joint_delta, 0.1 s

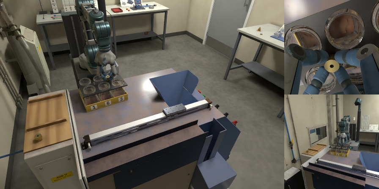R joints -9 5 -23 129 0 73 154, 439 43 137, 0 0 -100, -87 -50 0, 22, tips 0 -21 156, 21 0 156, 0 20 155, -20 0 155. Torso joints 595. Base. Camera 1316 -132 696, -72 32 -62, 40 92 1

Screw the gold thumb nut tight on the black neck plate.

R471548500498500502631502t500498500i499501499m501501500r499501500 B500500500
